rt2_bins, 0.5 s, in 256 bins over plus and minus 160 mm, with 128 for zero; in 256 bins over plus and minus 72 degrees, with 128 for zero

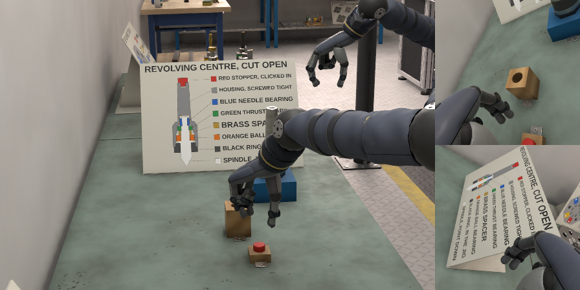R 480 -219 219, 0 0 -100, 99 11 0, 47, tips 15 16 124, 24 78 126, 6 78 125, -10 40 66, -21 39 59. L 399 363 89, 0 -1 -100, -94 34 0, 50, tips 15 -15 124, 23 -79 126, 6 -79 125, -10 -40 66, -21 -39 60. Base. Camera -118 1423 609, 47 -83 -31, -87 -49 -3

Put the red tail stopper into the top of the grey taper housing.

0 128 128 128 128 128 128 131 128 128 128 128 128 128 128 128 128 128 128 128 128 128 128 127 131 116 128 128 131 123 128 128 128 128 128 128 128 128 128 128 128 128 128 128 128 128 128 128
